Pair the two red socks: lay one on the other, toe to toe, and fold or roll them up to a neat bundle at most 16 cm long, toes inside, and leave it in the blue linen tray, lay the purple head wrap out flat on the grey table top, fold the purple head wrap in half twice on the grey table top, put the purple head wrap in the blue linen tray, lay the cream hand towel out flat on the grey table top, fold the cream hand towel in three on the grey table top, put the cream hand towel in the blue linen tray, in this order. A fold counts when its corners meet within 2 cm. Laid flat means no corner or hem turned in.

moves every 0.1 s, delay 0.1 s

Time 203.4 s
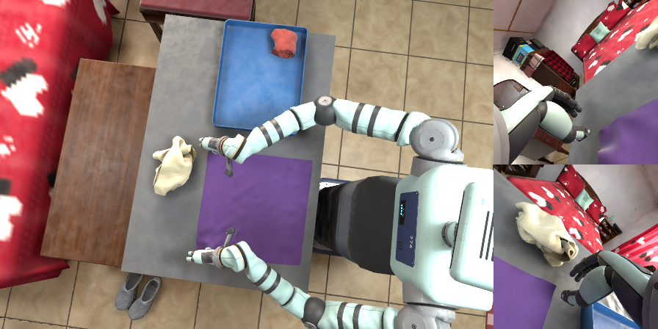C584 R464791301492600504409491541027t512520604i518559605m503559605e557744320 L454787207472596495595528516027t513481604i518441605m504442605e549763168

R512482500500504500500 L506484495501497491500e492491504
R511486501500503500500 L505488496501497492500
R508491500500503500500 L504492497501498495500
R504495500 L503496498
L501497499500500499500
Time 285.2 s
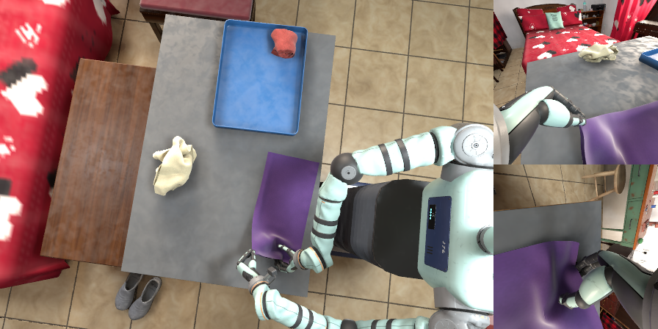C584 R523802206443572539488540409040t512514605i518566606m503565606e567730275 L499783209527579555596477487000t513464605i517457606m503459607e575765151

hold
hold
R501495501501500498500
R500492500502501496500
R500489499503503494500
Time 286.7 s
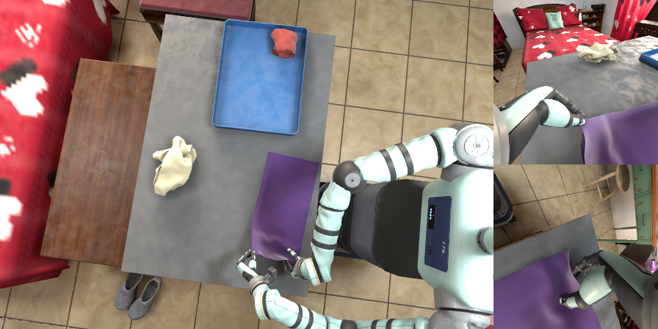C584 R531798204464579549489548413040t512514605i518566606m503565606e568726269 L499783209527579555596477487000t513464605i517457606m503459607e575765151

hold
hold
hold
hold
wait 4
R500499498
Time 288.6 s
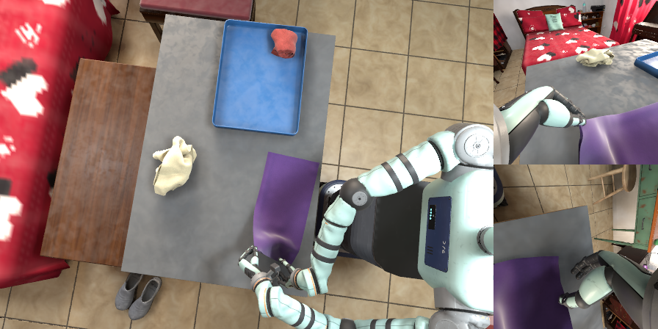C584 R523800196450572548489550414040t512514605i518566606m503565606e573730257 L501776213526579555596477487000t513464605i517457606m503459607e573764152

R496501502501498503500 L503493504
hold
hold
R501498501
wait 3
R503496500498503499500
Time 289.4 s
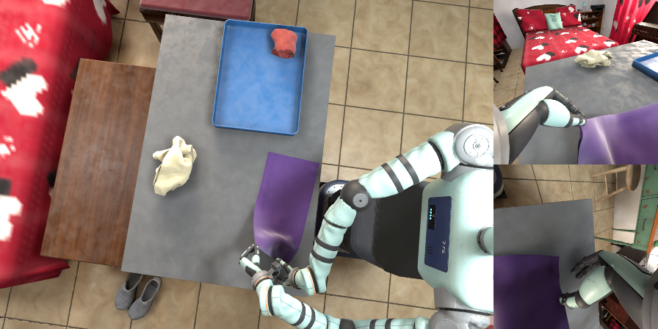C584 R520801196447570548490551415040t512514605i518566606m503565606e574731256 L501774214527579555596476487000t513464605i517457606m503459607e572763152

R505495499496507498500t500497500i500502500m500502500 L500499500
R506494499494510497500 L500500500
R506492499493512496500e498495501 L500501500
R505492499492513496500 L500501500501500501500
R505494499492514497500 L500501500
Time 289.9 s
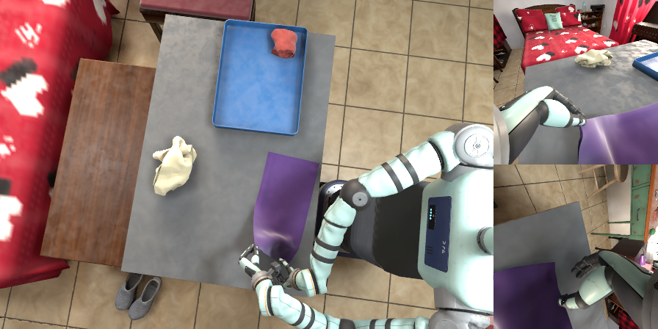C584 R523799195457576549479545413044t512511605i518567606m503567606e573729257 L501775214527579555596476487000t513464605i517457606m503459607e572763152

R504495500492514497500 L500501500
R503496501492513497500 L500501500501500500500
R503497502492513497500 L500502500
R502497503492514497500 L500502499
R502497503493514498500 L500502499501499500500
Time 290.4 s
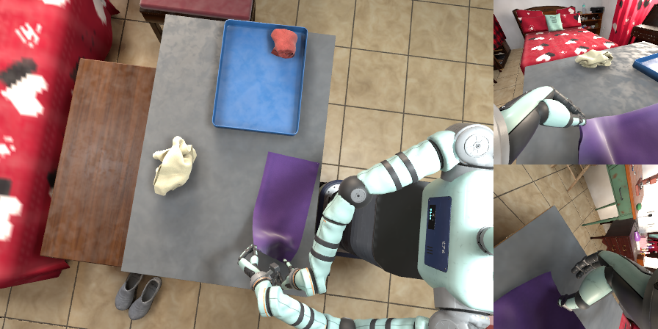C584 R525798195475585546459533415044t512511605i518567606m503567606e572728259 L500776213527578557596477487000t513464605i517457606m503459607e573764152

R502498503493514498500 L500502499
R502498503492514498500 L500502499501500500500
R502497503492513499500 L499502499
R502497503493513499500e497497506 L499502499501500500500
R502498504493514499500 L500502499
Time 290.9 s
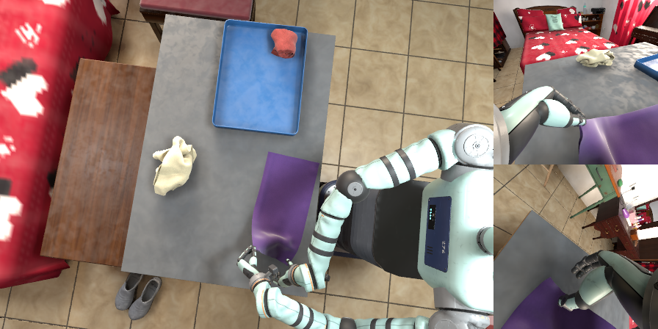C584 R526798196490592537438523425044t512511605i518567606m503567606e570729263 L499779212527577558596476487000t513464605i517457606m503459607e574765152

R502498504493514500500 L500503499501499500500
R502497504492514500500 L500503499
R502497504492514500500 L500503498501500500500
R501498504493514501500 L499503498
R501499504493514501500 L498503498
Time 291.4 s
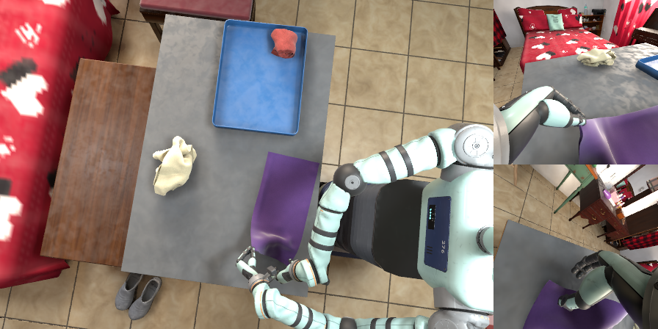C584 R527797197499597525420514442044t512511605i518567606m503567606e568728268 L498781211527575560596477487000t513464605i517457606m503459607e575766152

R501499504493514501500 L499503498501499500500
R501499504493514502500 L499504498
R500499504493514502500 L499504499
R500500504494514502500 L499504499501500500500
R500501504494514503500 L499504498
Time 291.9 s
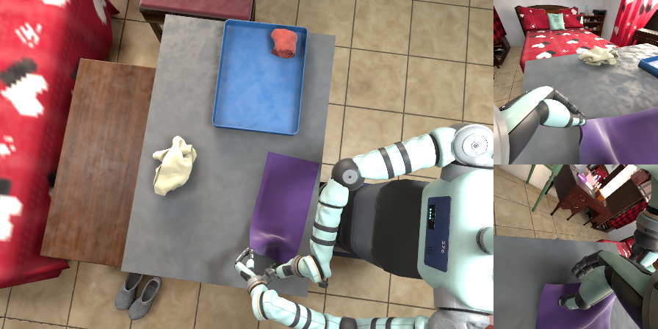C584 R526798199502599511407505464044t512511605i518568606m503567606e568730271 L497784210526575561596476487000t513464605i517457606m503459607e575767152

R500501504494514503500 L499504498
R500501503494514503500e501503499 L498504498501500500500
R500501503495514504500 L498504498
R500501503495512504500 L499504498
R500501503496509502500 L500502499
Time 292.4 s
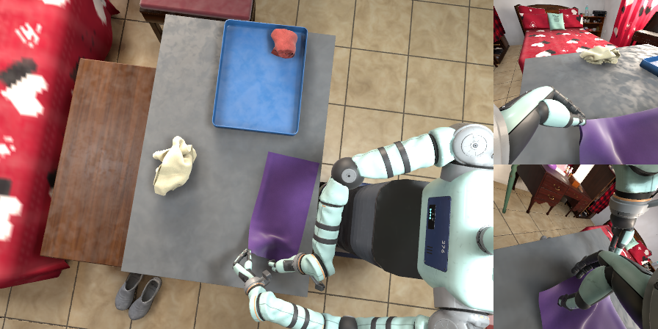C584 R526799200497600500400497491044t512511605i518568606m503567606e568732272 L495787209527573563596476487000t513464605i517457606m503459607e575767153

R500500503498506501500 L501501500
hold
R501499501500501501500
hold
hold
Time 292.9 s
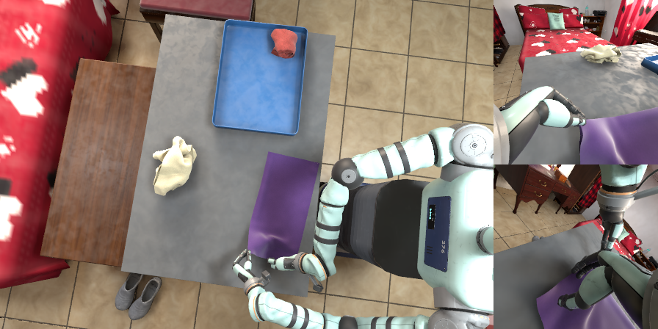C584 R525800201495600496400495501044t512511605i518568606m503567606e569734272 L495789208527573563596476487000t513464605i517457606m503459607e576767153

hold
hold
R502498501
R502497501
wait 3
R502500501501504500500
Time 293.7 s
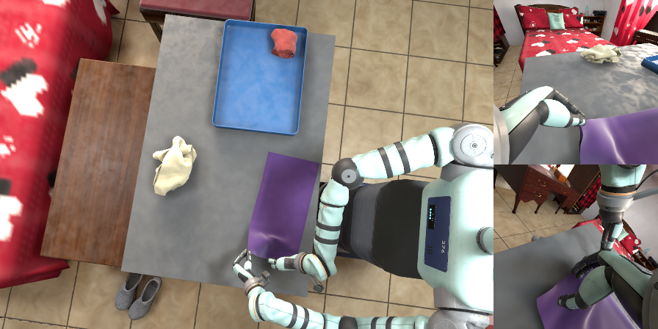C584 R525800201494600496400494501044t512511605i518568606m503567606e569734272 L495789208527573563596476487000t513464605i517457606m503459607e576767153

R503502501502508499500
R504504501502512499500
R505506501502515499500 L501498500501500500500
R504508501501514499500
R502509501501511500500
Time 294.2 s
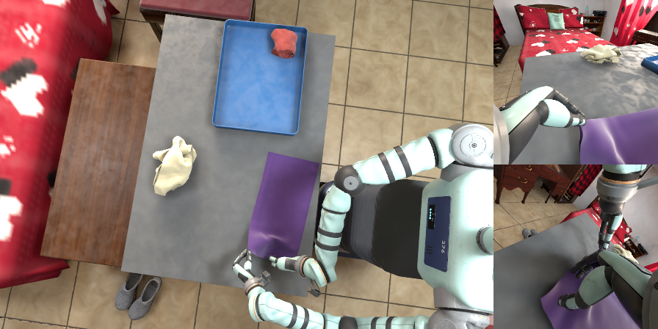C584 R527802202496600500402496519044t512511605i518568606m503567606e571736266 L495789208527573563596476487000t513464605i517457606m503459607e576767153

R501507501501508501500
R501503501500504500500
R501500501
R501499501
hold
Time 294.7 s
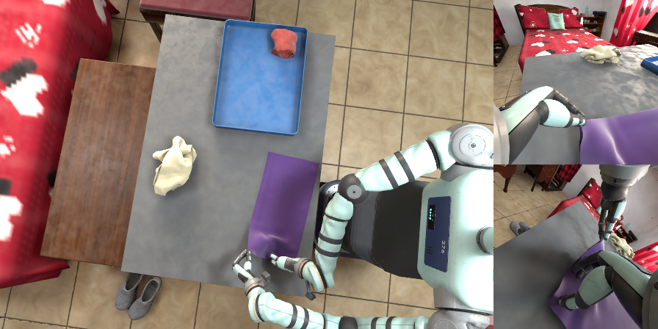C584 R527806202497600501405496531044t512511605i518568606m503567606e574738261 L495789208527573563596476487000t513464605i517457606m503459607e576767153

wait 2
R501499501
R501501501
R502501501
R502501501
R501502501500501501500
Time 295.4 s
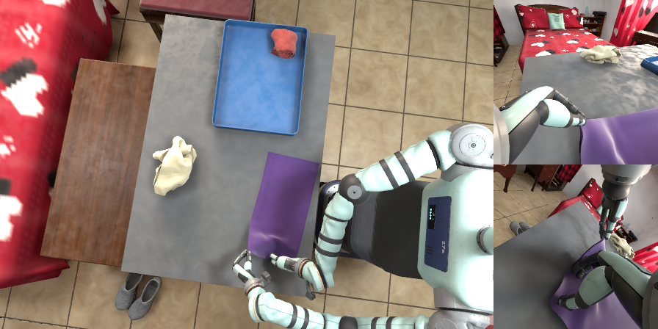C584 R527807202497600501405496530044t512511605i518568606m503567606e575739261 L495789208527573563596476487000t513464605i517457606m503459607e576767153

hold
Rt501500500
R501501501t501501499 L500499501
hold
hold
hold
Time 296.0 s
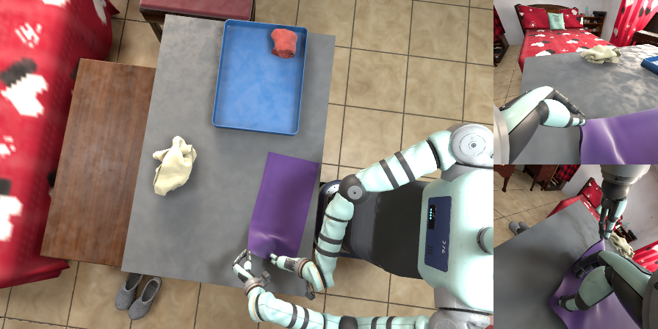C584 R527807202496600501405496531045t512510604i518567606m504567605e575739261 L495789208527573563596476487000t513464605i517457606m503459607e575767153

Rm500501500
hold
Rt501506501i500495500m500495500
hold
R502501501i500495500m500495500
R501502501500500500500t500505500i500494500m500495500
Rt500505500i500494500m500495500
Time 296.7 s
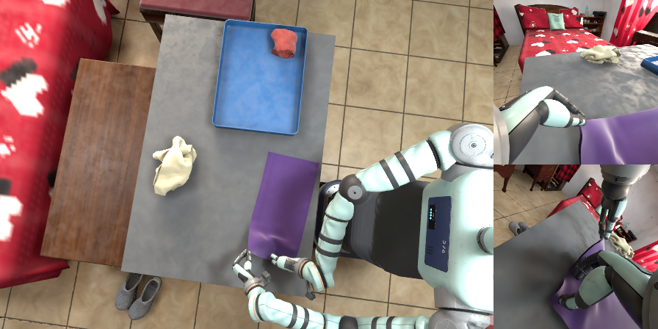C584 R527807202496600501405496531038t513512605i518563606m504563605e575739261 L495789208527573563596476487000t513464605i517457606m503459607e575767153

R501501501i500494500m500495500
Rt500505500i500494500m500495500
Rt500506500i500493500m500495500
Ri500493500m500495500
Rt501506500i500492499m500495500
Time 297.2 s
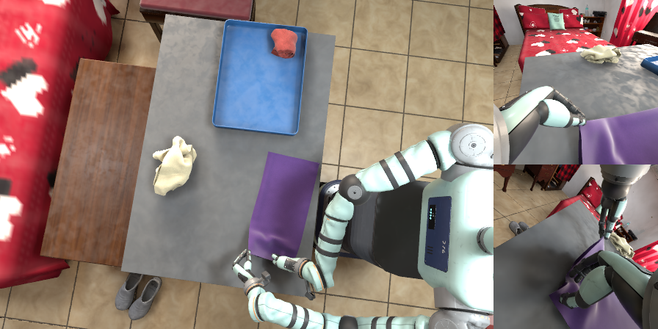C584 R527807202497600501405497531029t512515605i518557606m504556605e575739261 L495789208527573563596476487000t513464605i517457606m503460607e575767153

Rt501507500i500491499m500494500
Rt501507500i499491499m500494500
Rt501507500i499494500m500494500
Rt500508500i500494500m500494500
Rt500503499i500494499m500494499
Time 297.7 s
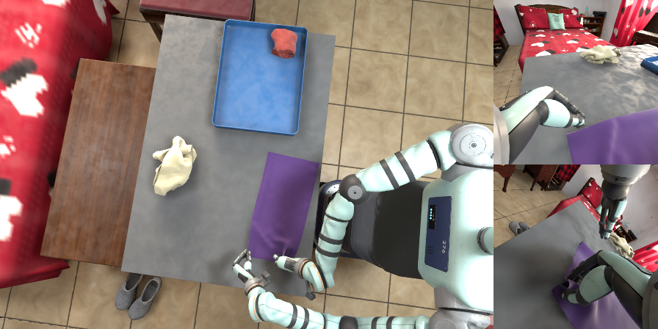C584 R527807202497600501405496531014t512521605i518546606m504548606e575739261 L495789208527573563596476487000t512463605i517457606m504463605e575767153

R501501501500500500500i500493498m500493499 Lt501500499i501501500m500496500
Ri500494498m500494499
R501501501m500495500
Rt501506499i499500500m500500499 Lt500496499i500504499m500499500
Rt502511498i499498499m500500499 Lt501493498i499506498m500501499
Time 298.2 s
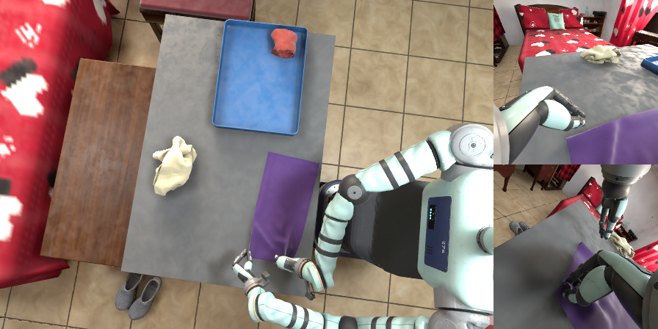C584 R527807202497600501405497531005t512522604i518539604m504540605e575739261 L495789208527573563596476487000t513465605i518456606m504459605e575767153

R501501501t502514497i499496498m500499498 Li499505498
R501501501499500500500m500498499 Lt501496499i499503499m500500499
hold
hold
Ri500495498 Lt501494498i500503499
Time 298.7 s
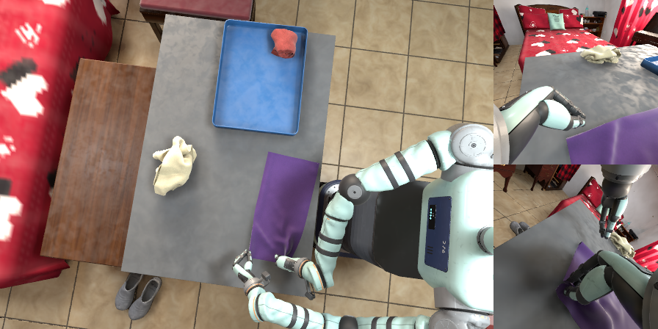C584 R527807202497600500405497531002t512526604i517540604m503541605e575739261 L495789208527573563596476487000t512465605i517458606m503459604e575767153

Lt501494498i500504499m500501500
Lt501494498
Lt501494498
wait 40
L501501499500500501500
L502504497500499502500t501498499i499501499m500498500
L502508495499499503500t501508500i500490501m500489501
L502510495499500504500t501517500i501485500m500484501
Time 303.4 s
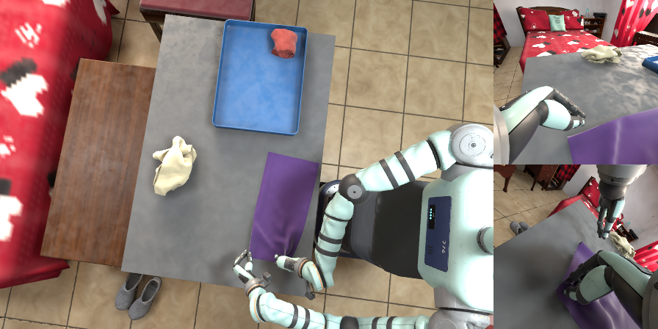C584 R527807202497600500405497531001t512526604i518540604m503541605e575739261 L495790207525573563597478487000t512464605i518456606m503458605e577768153

L503512495500500505500t500518500i500483499m500482500
L503513496500500505500t500514500i500488499
L503513498500500506500
L502513499500500506500
L502512499499500505500
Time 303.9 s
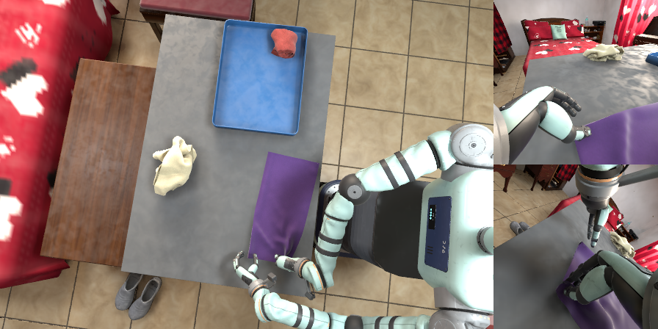C584 R527807202497600501405497531001t512526604i518540604m503541605e575739261 L496798204517576563598488487031t513482605i518439605m503439605e582772152

L503511500499500504500e508507506
L502507500500500504500
L501504500
L501502501500500501500
hold
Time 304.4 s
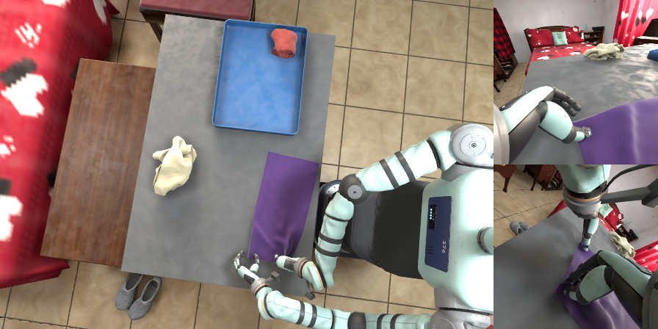C584 R527807202497600500405497531001t512526604i518540604m503541605e575739261 L497803204513577563599494487032t513483605i518438605m503438605e586775154

hold
L501499501498500501500t500496500i500502500m500502500
L501499501497500501500t500494500i500505500m500504500
L502499500497500500500t500494500m500504500
L503499500497500501500t500495500i500505500m500504500
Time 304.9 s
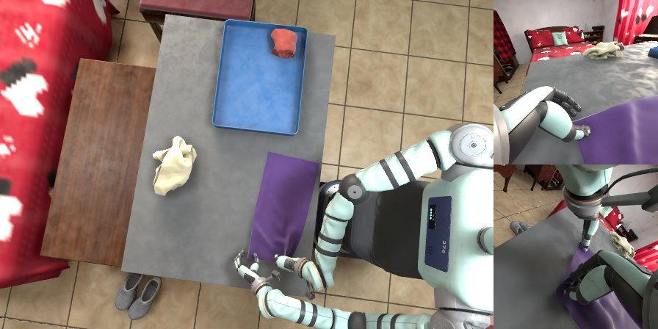C584 R527807202497600501405497531001t512526604i518540604m503541605e575739261 L497803204512579560599495487026t513479605i518441605m503441605e586776154

L504499500497500501500t500495500i500505500m500504500
L505499500497501500500t500496500i500505500m500504500
L506500499497501500500t500495500i500505500m500504500
L507499499t500495500i500505500m500504500
L506499500t500495500i500505500m500504500
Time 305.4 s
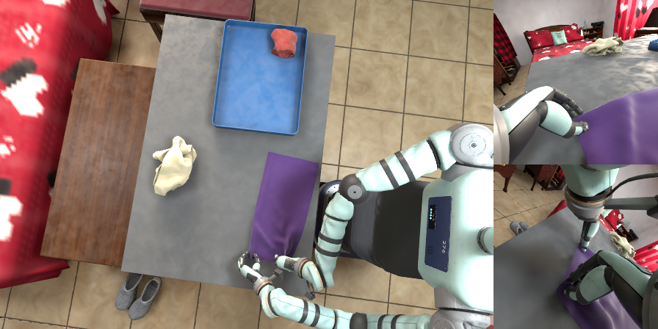C584 R527807202497600500405497531001t512526604i518540604m503541605e575739261 L499804203511582556599495487013t513473605i518448605m503447605e587776153

Lt500495500i500505500m500505500
Lt500495500i500505500m500504500
Lt500495500i500505500m500505500
Lt500495500i500506500m500505500
Lt500494500i500506499m500505500
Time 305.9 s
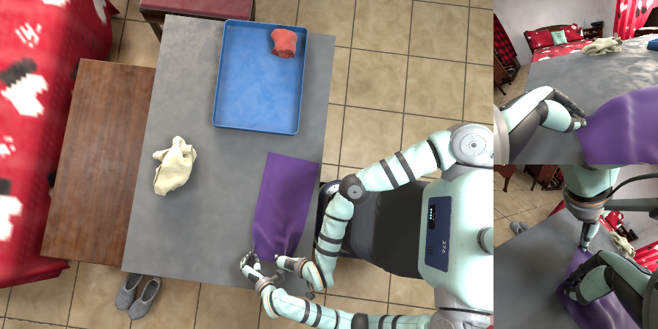C584 R527807202497600500405497531001t512526604i518540604m503541605e575739261 L500804203512582556599495487001t513467605i518454606m503453605e588777152

Lt500492499i499507498m500505500
Lt500496499i499507498m500506500
Li499504499m500507499
Lt500493498i499505499m500502499
Lt501485496i499507498m500503498
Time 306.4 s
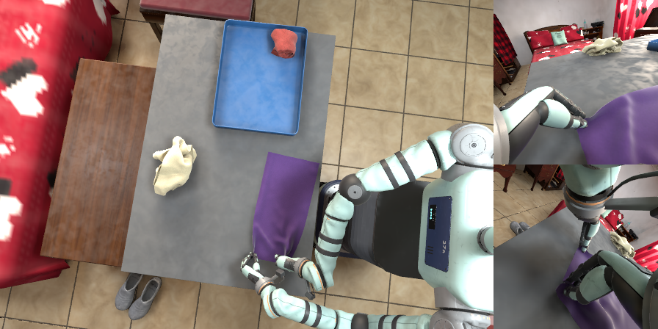C584 R527807202497600500405497531001t512526604i518540604m503541605e575739261 L500804203511582556599495487000t513468606i518456606m503458606e588776152

Lt501481494i499510496m501503497
Lt502481494
Li498510496m501505497
Lt501487496i499503499m500504498
Lt501489496i499502499
Lt501488496i500503499
Lt501487496m501505498
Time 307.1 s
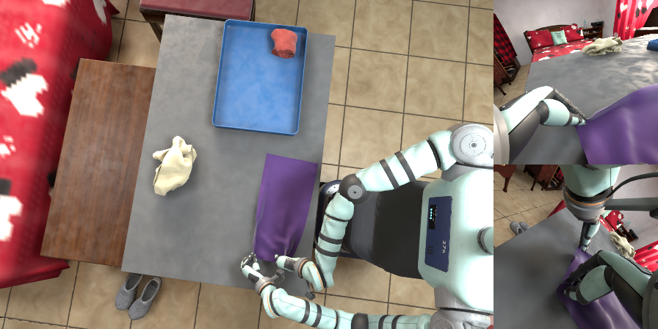C584 R527807202497600500405497531001t512526604i518540604m503541605e575739261 L500804203512582556599495487000t512464605i518461604m503456606e588777152

Lt502486495i499505498
Lt502484495m501506498
R501498501 L501496501499500500500
R502492503497499501500 L502491502498500500500
R502484505494499501500m500497499 L503484504497500501500t501488496i500504498m500505497
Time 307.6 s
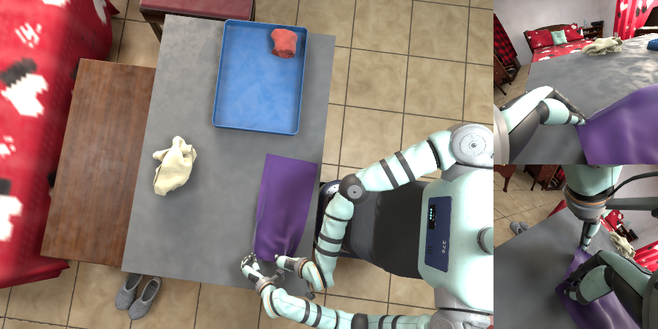C584 R527806202497600500405497531001t512526604i518540605m503541605e575739261 L500803203512582555599495487000t512463605i517461605m504456606e588776152

R503477508490500501500t501510497 L504477507494500501500t501491497i500502499m500504498
R505474510487500502500i499494498 L505474510491500501500t501491497
R506475511485500502500 L506475512489500502500t501489497i500503499m500505498
R506477512484500502500 L505477513488500502500
R505479513484500502500t502512497i498493497m501496499e496496536 L505479513488500501500t502487496i499504499
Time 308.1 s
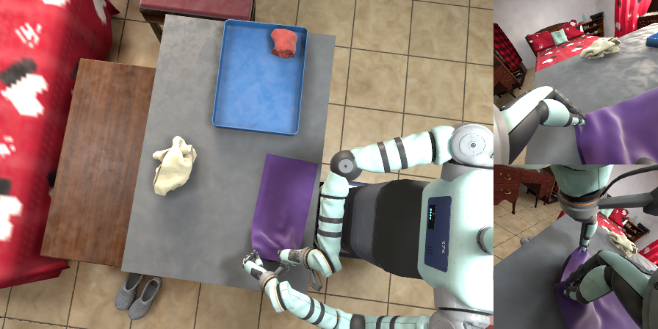C584 R529795205494597477405501531001t512526604i518539604m503540605e569736278 L502791207509590542599496488000t512463605i518461604m503456606e585774152

R506480513484500502500 L505479514489500501500t502486495i499505498m501506497
R507481514485500502500 L506480515489501501500t502486495i499506497
R506482516485500502500 L506482516488501502500t502486495
R506483518484500502500m500496498 L506482518488500502500t501488496i499506498
R507485518484500502500 L507483519489500501500t501491497i499503499m500505497
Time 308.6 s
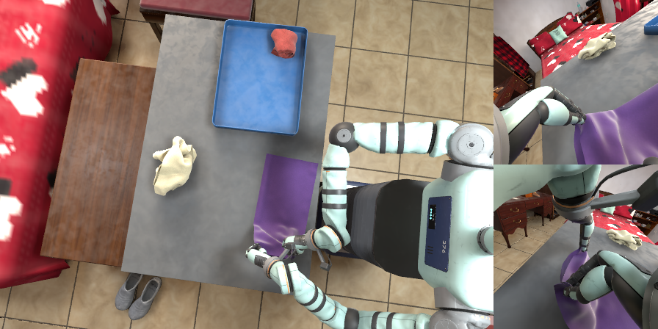C584 R531784211490586449405506530001t512526605i517539604m504540606e568736298 L504781215507598521599496489000t512461605i518461604m504455607e577770158

R507487518485500502500 L506485518489500501500t501493498i499502499m500505498
R507490515488500501500 L506488516490500501500i499503499
R505493510492500501500e507502519 L505491512493500501500
R503496506495500501500 L503494507496500501500
R502497502
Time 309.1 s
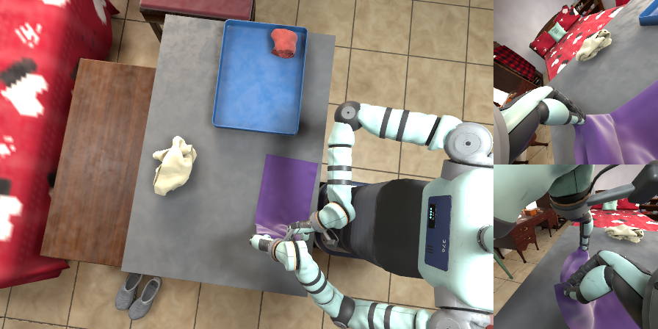C584 R534779218488572432405510528001t512526605i517539604m503540605e574740315 L507775223505600504599496490000t512462605i518460605m503456607e572766168

hold
hold
hold
hold
R501499500
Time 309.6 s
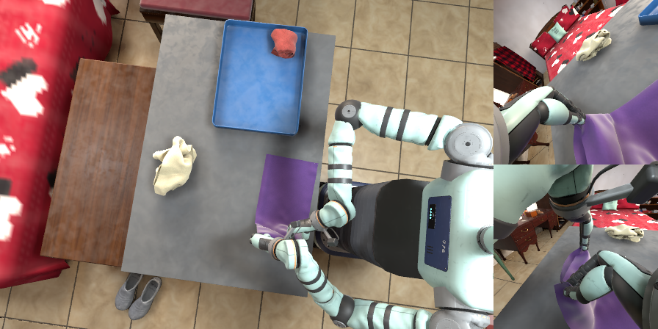C584 R534778219488571431405510528001t512526605i517539604m503540605e574740316 L507775223504600503599496490000t513462605i518459605m503456607e571766169

hold
R501499499
hold
hold
R501499500
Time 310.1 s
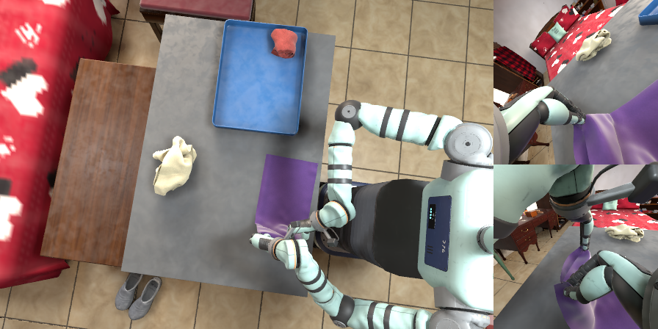C584 R534779218488571431405510528001t512526605i517539604m503540605e574740316 L507775223504600503599496490000t513462605i518459605m503456607e571766169

hold
hold
hold
hold
hold
hold
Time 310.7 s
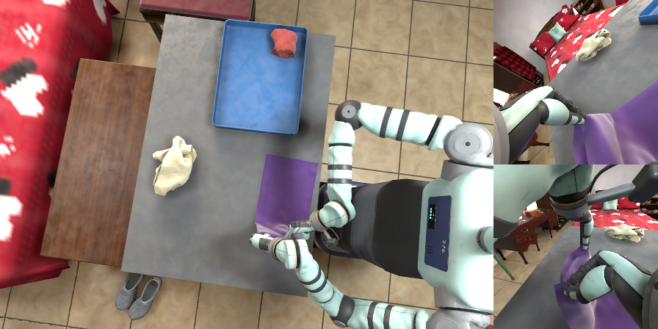C584 R534779218488571431405510528001t512526605i517539604m503540605e574740316 L507775223504600503599496490000t513462605i518459605m503456607e571766169

hold
hold
hold
hold
B499494500
